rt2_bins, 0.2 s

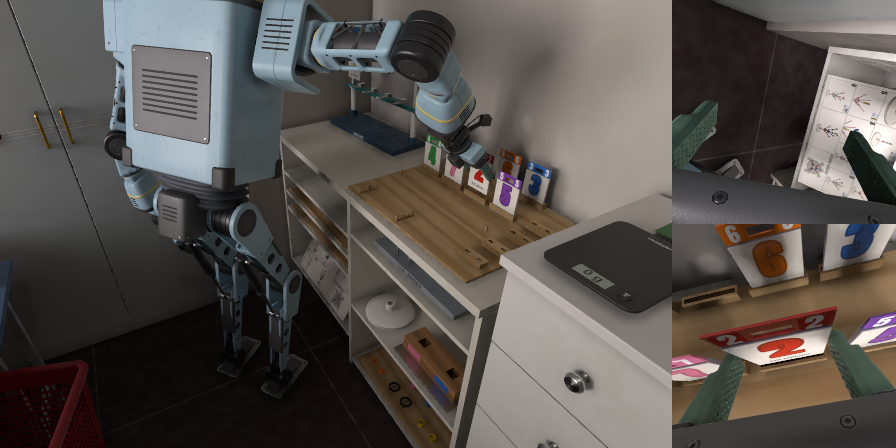R 272 -652 882, 54 -36 -76, -56 -83 0, 74. L 132 298 441, 55 -22 -80, 66 -48 58, 110. Base. Camera -882 -819 1435, 74 39 -55, 45 -89 -3

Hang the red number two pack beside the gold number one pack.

0 126 136 135 133 135 130 106 128 128 128 128 128 128 0 128 128 128
